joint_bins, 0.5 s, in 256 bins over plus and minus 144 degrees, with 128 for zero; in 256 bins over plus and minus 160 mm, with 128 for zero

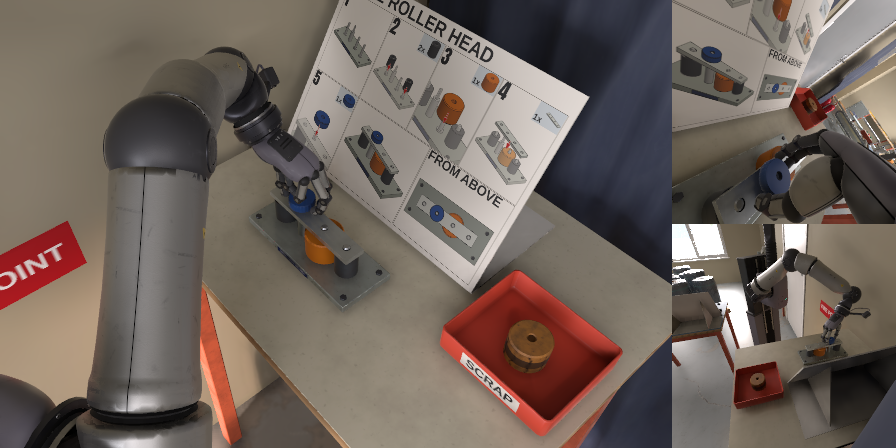R joints 132 -11 10 71 -32 -82 130, 540 -129 85, 0 0 -100, -26 -97 0, 41, tips 13 12 105, 20 65 106, 5 65 106, -8 35 47. Torso joints 664. Base. Camera -60 -356 747, 64 19 -75, 28 -96 0

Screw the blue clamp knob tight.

140 138 130 152 102 162 106 146 128 129 128 128 128 128 129 127 128 128 127 133 128 128 128 128
